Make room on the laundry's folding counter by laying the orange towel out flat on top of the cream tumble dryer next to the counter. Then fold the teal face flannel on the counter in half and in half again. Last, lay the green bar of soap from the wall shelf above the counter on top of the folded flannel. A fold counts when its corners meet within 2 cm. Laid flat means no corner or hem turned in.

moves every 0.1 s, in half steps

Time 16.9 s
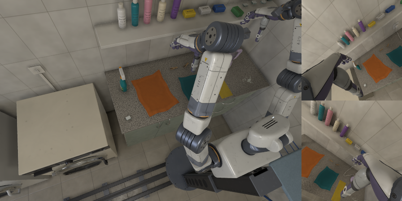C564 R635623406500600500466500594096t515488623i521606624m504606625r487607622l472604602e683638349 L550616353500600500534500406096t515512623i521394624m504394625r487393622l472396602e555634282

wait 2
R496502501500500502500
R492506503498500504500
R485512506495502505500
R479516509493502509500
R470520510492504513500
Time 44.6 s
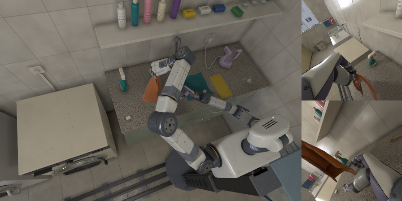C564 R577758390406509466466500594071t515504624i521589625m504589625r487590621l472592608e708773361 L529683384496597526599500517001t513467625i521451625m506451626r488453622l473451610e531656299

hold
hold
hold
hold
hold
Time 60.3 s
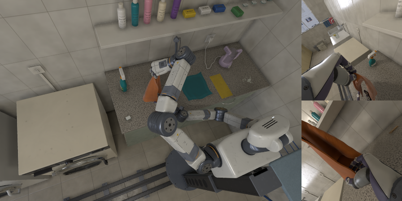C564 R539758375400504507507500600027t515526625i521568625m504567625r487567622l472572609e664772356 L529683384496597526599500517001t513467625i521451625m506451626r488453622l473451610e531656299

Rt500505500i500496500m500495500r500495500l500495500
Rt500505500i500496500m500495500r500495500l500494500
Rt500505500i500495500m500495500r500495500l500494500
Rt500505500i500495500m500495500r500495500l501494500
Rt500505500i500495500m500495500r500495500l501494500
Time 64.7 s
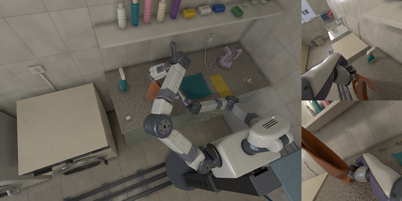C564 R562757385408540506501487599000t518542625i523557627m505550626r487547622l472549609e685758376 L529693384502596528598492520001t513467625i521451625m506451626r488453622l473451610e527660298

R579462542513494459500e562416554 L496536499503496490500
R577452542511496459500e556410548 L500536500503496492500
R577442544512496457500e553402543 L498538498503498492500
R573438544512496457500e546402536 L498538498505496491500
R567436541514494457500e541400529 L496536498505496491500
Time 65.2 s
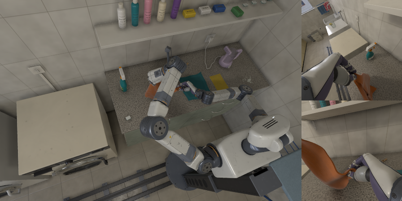C564 R581747396427567508491479597000t518542625i523557627m505550626r487547622l472549609e698737387 L529702384508595532596484522001t513467625i521452625m506451626r488453622l473451610e523665297

R558436538511494459500e531406522 L496536499503496490500
R548434534511496459500e514408516 L498536500503498490500
R536436531511496459500e498412512 L498538500503498490500
R525436525511496459500e487410510 L498536498503496490500
R515436522512494457500 L496538498503496490500e489520493
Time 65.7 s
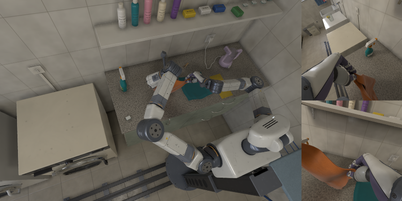C564 R593732404453587513479474594000t518542625i523557627m505550626r487547622l472549609e701715391 L529711384515593535594476524001t513467625i521452625m506451626r488453622l473451610e520670295

R508436519511494459500 L496534499503496492500
R506436519513496459500 L498534500505498493500
R504454515510496467500 L498532498503498492500
R503462510509498475500 L498524498503498494500
R501480506504498484500 L498512500
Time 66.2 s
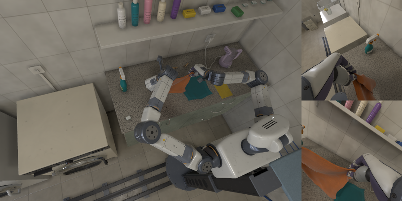C564 R596720408479596520468474591000t518543625i523557627m505550626r487547622l472549609e695699390 L528718384519591538592470526001t513467625i521452625m506451626r488453622l473451610e517673294

R502492502
hold
hold
hold
hold
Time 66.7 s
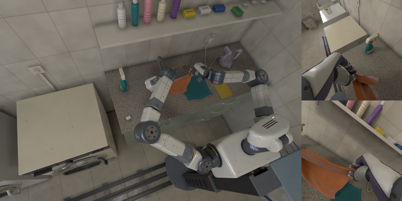C564 R596719408482596521467474591000t518543625i523557627m505550626r487547622l472549609e694697390 L528719384519591538592470526001t513467625i521452625m506451626r488453622l473451610e517673294

hold
hold
hold
hold
hold
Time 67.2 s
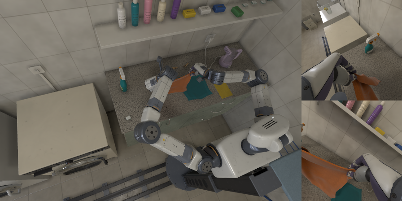C564 R596719408482596521467474591000t518543625i523557627m505550626r487547622l472549609e694697390 L528719384519591538592470526001t513467625i521452625m506451626r488453622l473451610e517673294

hold
hold
hold
hold
hold
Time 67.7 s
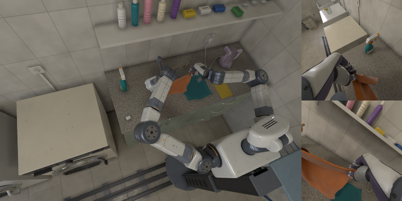C564 R596719408482596521467474591000t518543625i523557627m505550626r487547622l472549609e694697390 L528719384519591538592470526001t513467625i521452625m506451626r488453622l473451610e517673294

hold
hold
hold
hold
hold
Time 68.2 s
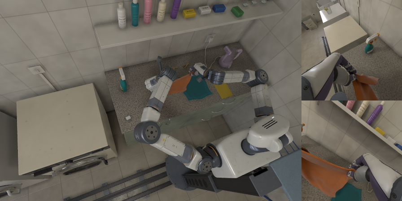C564 R596719408482596521467474591000t518543625i523557627m505550626r487547622l472549609e694697390 L528719384519591538592470526001t513467625i521452625m506451626r488453622l473451610e517673294

hold
hold
hold
hold
hold
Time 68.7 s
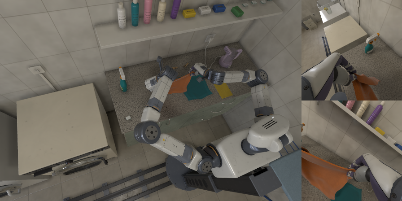C564 R596719408482596521467474591000t518543625i523557627m505550626r487547622l472549609e694697390 L528719384519591538592470526001t513467625i521452625m506451626r488453622l473451610e517673294

hold
hold
hold
hold
hold
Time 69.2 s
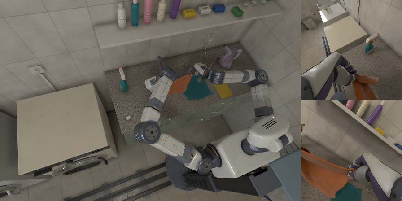C564 R596719408482596521467474591000t518543625i523557627m505550626r487547622l472549609e694697390 L528719384519591538592470526001t513467625i521452625m506451626r488453622l473451610e517673294

hold
hold
hold
hold
hold
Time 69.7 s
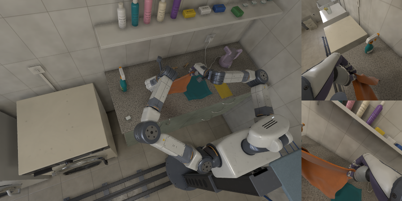C564 R596719408482596521467474591000t518543625i523557627m505550626r487547622l472549609e694697390 L528719384519591538592470526001t513467625i521452625m506451626r488453622l473451610e517673294

hold
hold
hold
hold
hold
hold
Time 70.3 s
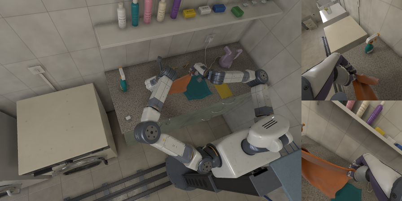C564 R596719408482596521467474591000t518543625i523557627m505550626r487547622l472549609e694697390 L528719384519591538592470526001t513467625i521452625m506451626r488453622l473451610e517673294

hold
hold
hold
hold
hold
hold
